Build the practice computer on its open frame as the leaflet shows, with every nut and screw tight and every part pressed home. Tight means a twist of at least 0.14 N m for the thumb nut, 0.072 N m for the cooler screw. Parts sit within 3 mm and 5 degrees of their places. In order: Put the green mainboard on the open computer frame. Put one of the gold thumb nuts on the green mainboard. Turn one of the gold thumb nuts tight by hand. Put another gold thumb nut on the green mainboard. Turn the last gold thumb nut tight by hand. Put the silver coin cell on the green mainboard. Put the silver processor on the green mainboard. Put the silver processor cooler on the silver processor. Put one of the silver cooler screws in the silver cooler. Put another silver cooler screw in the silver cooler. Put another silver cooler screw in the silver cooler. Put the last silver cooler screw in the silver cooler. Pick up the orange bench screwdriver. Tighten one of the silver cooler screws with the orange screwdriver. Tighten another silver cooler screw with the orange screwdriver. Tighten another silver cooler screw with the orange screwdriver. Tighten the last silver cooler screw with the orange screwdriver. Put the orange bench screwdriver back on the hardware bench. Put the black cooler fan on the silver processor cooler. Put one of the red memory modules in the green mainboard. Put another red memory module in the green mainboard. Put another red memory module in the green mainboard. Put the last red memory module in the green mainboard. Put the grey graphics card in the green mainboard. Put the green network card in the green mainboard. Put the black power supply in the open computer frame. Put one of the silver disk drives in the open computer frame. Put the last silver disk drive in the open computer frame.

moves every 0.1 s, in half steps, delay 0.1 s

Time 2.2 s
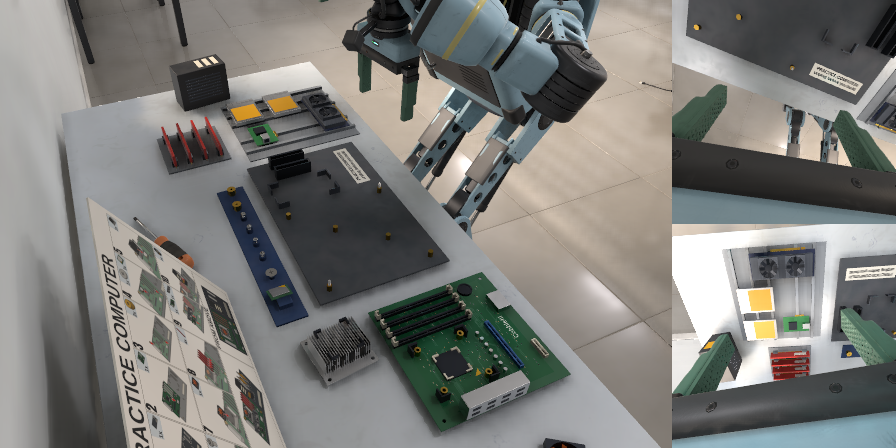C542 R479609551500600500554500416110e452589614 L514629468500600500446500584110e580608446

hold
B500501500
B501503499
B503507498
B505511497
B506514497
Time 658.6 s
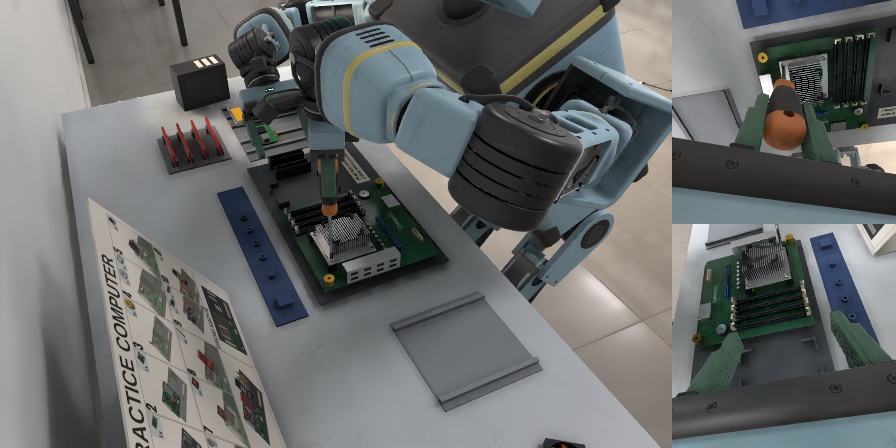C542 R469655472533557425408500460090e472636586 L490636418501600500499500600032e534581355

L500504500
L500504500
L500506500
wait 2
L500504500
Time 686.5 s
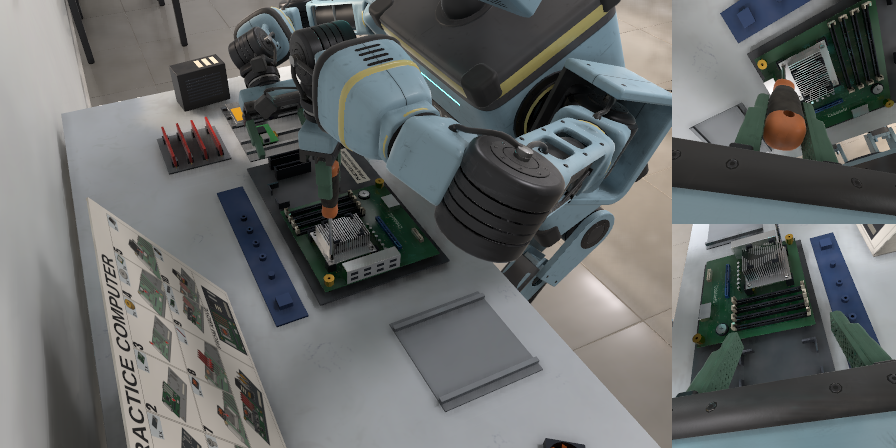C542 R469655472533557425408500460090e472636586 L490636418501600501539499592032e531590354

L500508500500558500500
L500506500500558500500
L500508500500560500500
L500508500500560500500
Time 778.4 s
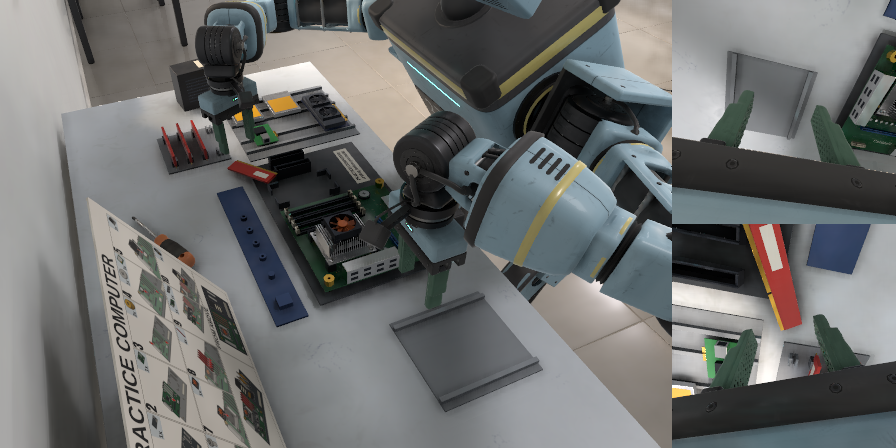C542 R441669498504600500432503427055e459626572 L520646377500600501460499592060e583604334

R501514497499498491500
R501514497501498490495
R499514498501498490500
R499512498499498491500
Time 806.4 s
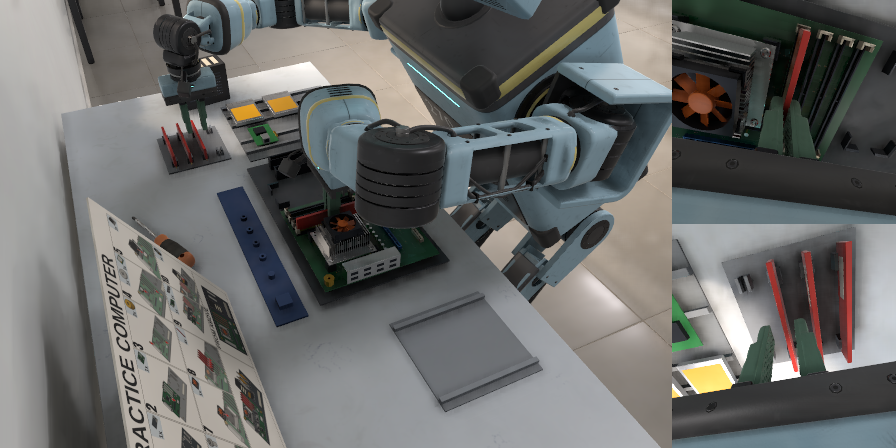C542 R414673521500600500408500460023e463626579 L490673446500600500460500592005e510598375

hold
hold
L501500502500500500490
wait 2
L501502502
L501504502
hold
L503506501
L503508501
L503510501
hold
L503512501
L503514501
hold
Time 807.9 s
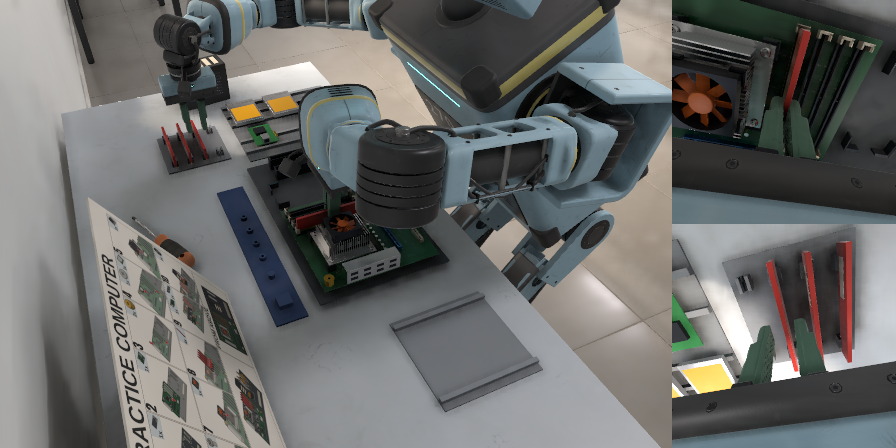C542 R414673521500600500408500460023e463626579 L490673446500600500460500592005e510598375

L503516501
L503516501501500497500
L503516501
L503518501
L503518501
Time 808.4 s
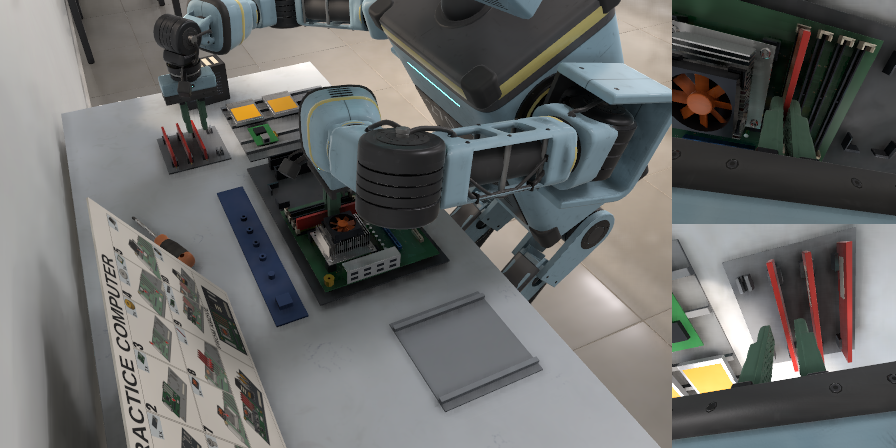C542 R414673521500600500408500460023e463626579 L490674446500600500460500592005e510599375

L503516501
L503516501
hold
hold
L503518501
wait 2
L503516501
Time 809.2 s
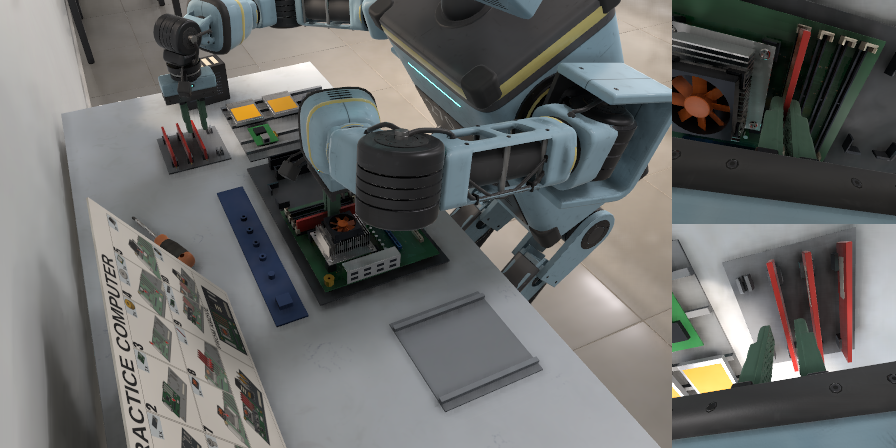C542 R414673521500600500408500460023e463626579 L490675446500600500460500592005e510599375

L503514501
L503512501
L503510501
L503506501
L503502501
L503500501
L501498502
L501496502
hold
hold
hold
hold
hold
hold
L503494501
hold
L503492501
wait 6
L500500500500500500500
hold
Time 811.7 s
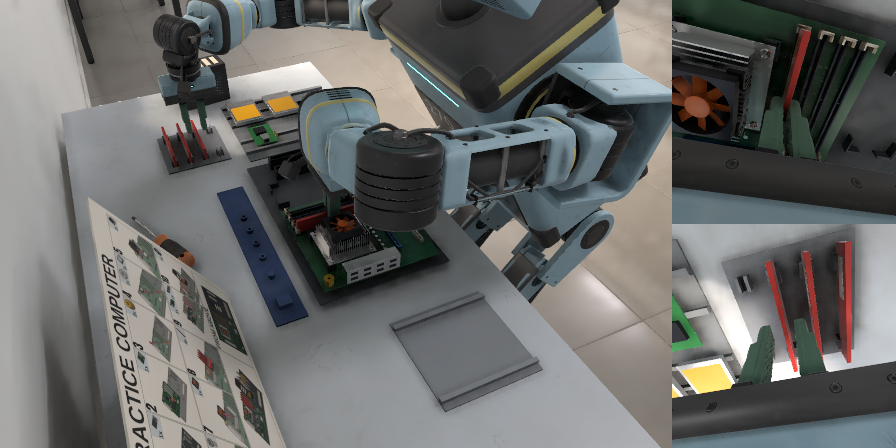C542 R414673521500600500408500460023e463626579 L490675446500600500460500592005e510599375

hold
hold
L503498501500500500514
L503496501500500500503
L503494501500500500504
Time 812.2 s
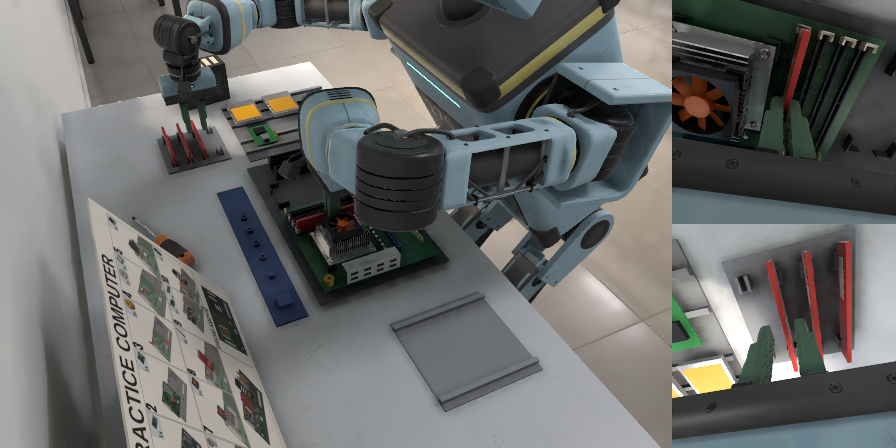C542 R414673521500600500408500460023e463626579 L490674446500600500460500592013e510599375

hold
L500500500500500500508
hold
hold
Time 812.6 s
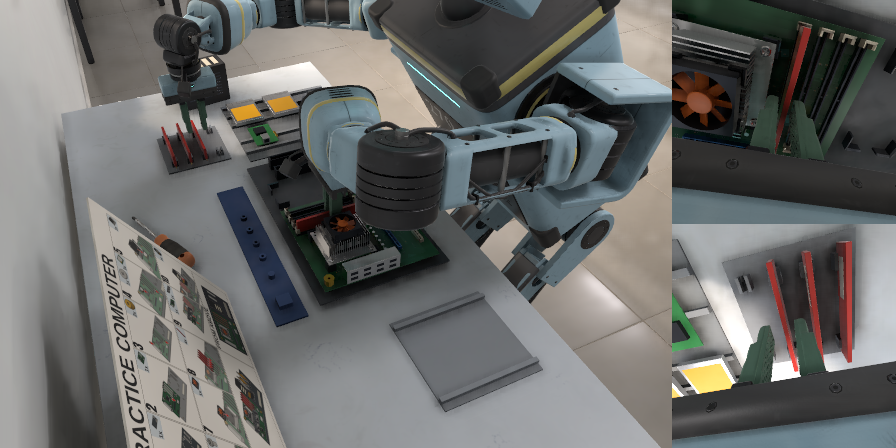C542 R414673521500600500408500460023e463626579 L490674446500600500460500592014e510599375

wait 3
L500494500
R500502500 L500486500
L500476500
R500504500500500500503 L502466499
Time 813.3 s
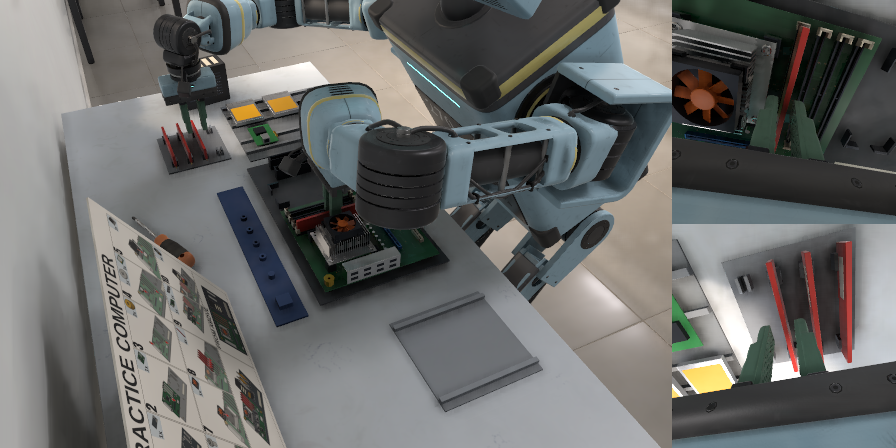C542 R414673521500600500408500460023e463626579 L490671446500600500460500592014e511597374

R502504499 L502458496
R502506499500500500497 L505452492500500500503
R500506500 L507452481
R498506501 L512454469500500500505
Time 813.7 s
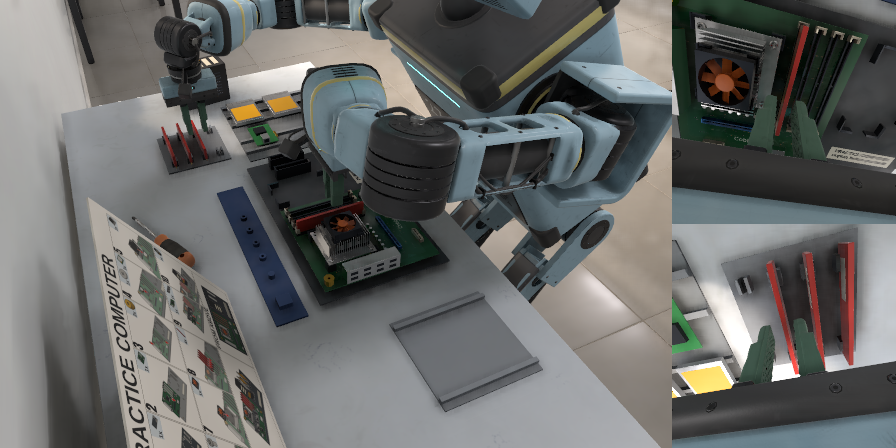C542 R414674521500600500408500460020e464626579 L491661444500600500460500592017e514592372

R498506501 L517460455e539474460
R500508500 L522466444499500498505
R500508500 L527472440
R500508500 L527474437500500500504
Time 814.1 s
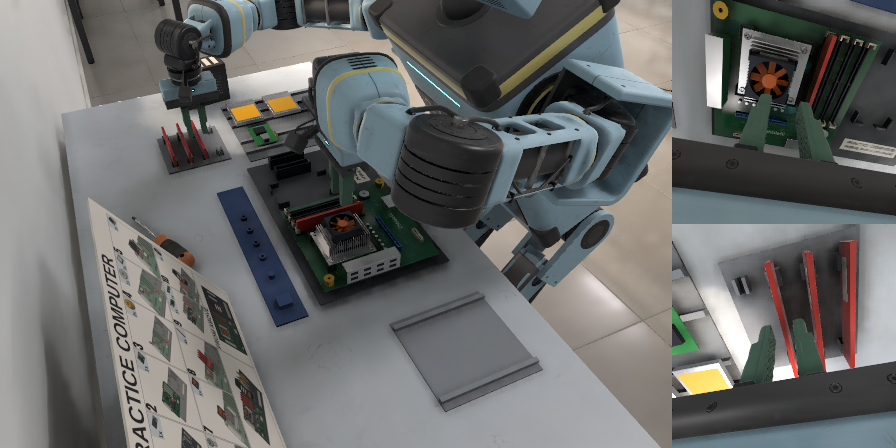C542 R414676521500600500408500460020e464627579 L496653433500600500460500592027e524588362

R500506500500500500503 L526478435
R501506502500500500497 L526484435
R500508500 L526490435e564502455
R500508500500500500497 L528494434499498498504
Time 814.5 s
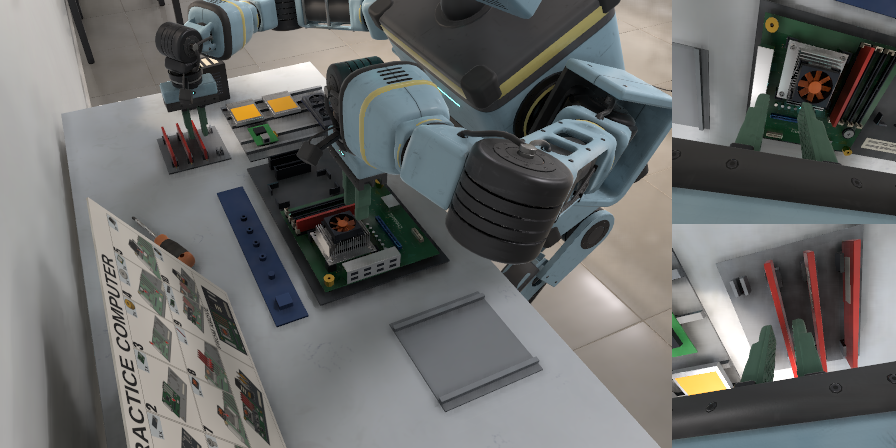C542 R414677521500600500408500460017e464627580 L501649418500600500460500592031e537589350

R500506500 L530494433
R499506498 L530496433500500500500
R499508498 L529498436
R500508500 L530498437500500500504
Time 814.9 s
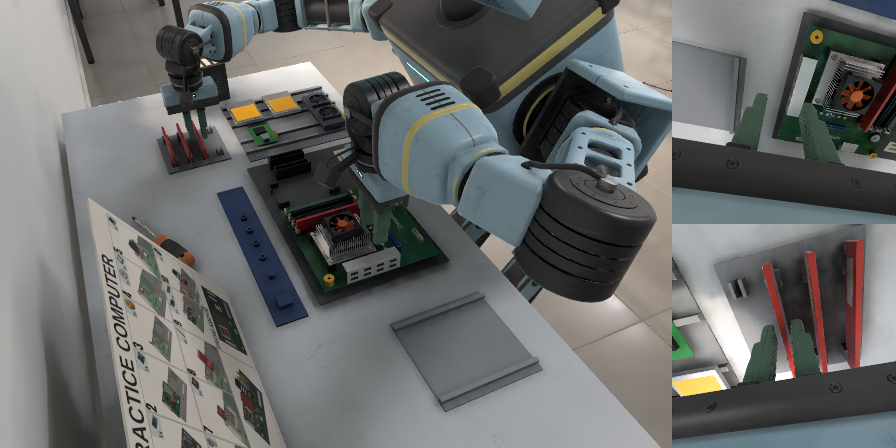C542 R414679521500600500408500460016e464628579 L509648402500600500460500592039e553593341

R501508502500500500503 L528496441e571514474
R501508502 L526496447
R500506500500500500496 L521498454
R500504500 L516502465
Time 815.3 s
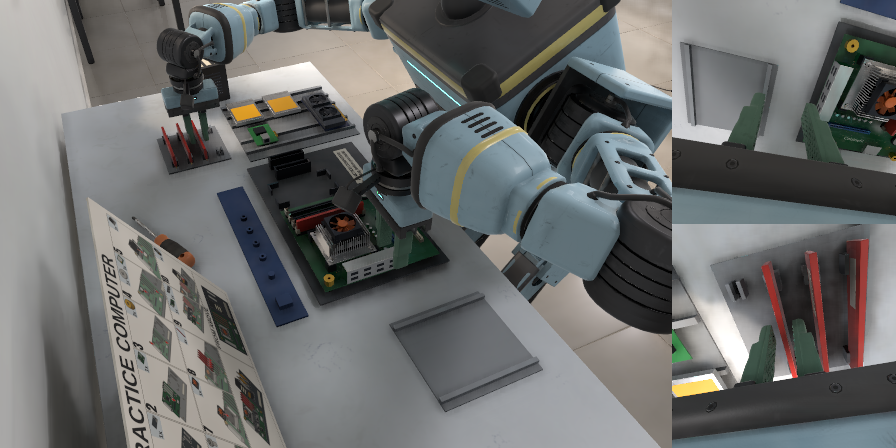C542 R414680521500600500408500460019e464628580 L513648392500600500460499592039e567596336

L512500477
L510500485
L505500492
hold
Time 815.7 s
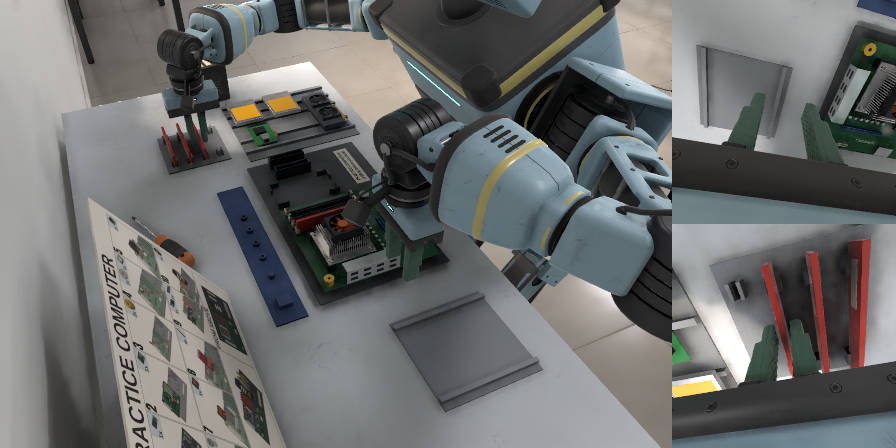C542 R414680521500600500408500460014e464628580 L515648388500600500460500592039e572598335

L500500500502500499500
hold
hold
R500502500500500500495
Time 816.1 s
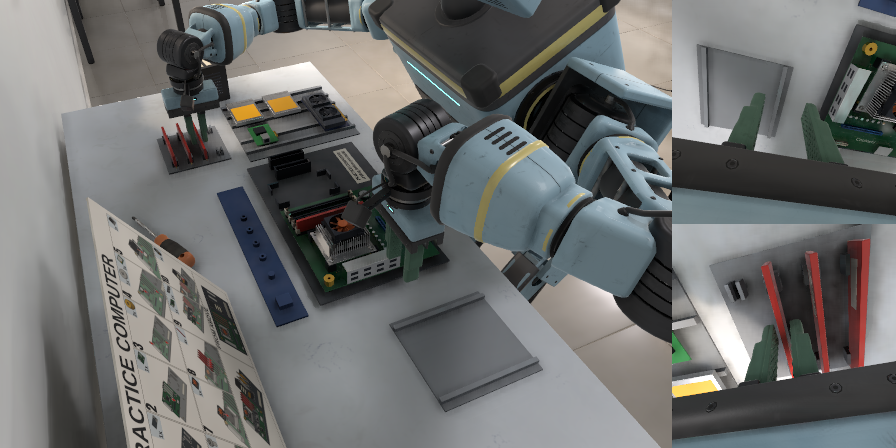C542 R414680521500600500408500460014e464628580 L515648388500600501460499592039e572598335

hold
hold
R500500500500500500497
hold
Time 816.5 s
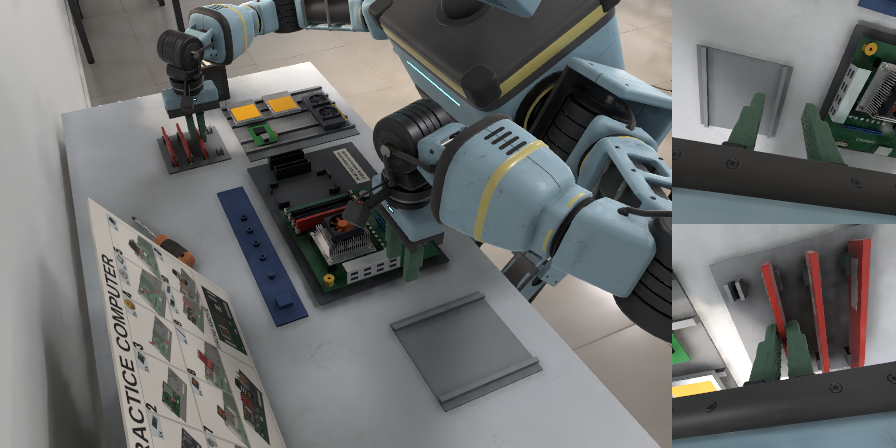C542 R414681521500600500408500460005e464628580 L515648388500600501460499592039e572598335

hold
hold
R500498500500500500497
hold
hold
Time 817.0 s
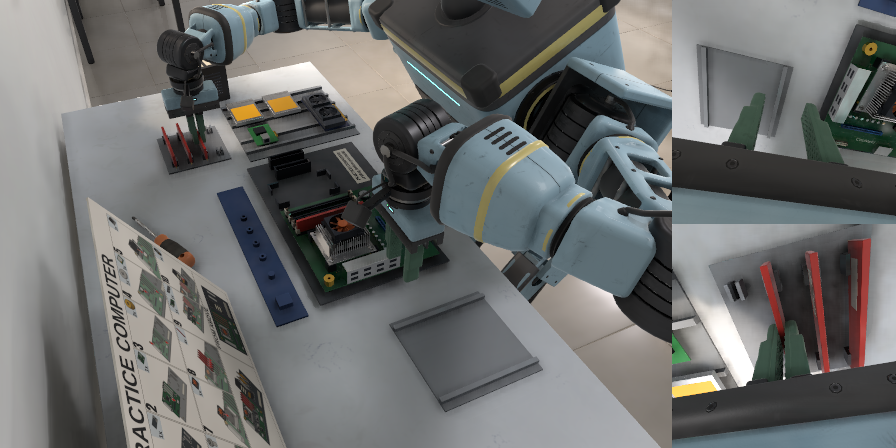C542 R414681521500600500408500460005e464628580 L515648388500600501460499592039e572598335

R500500500500500500504
hold
R500496500
R500490500
R500484500
R500480500
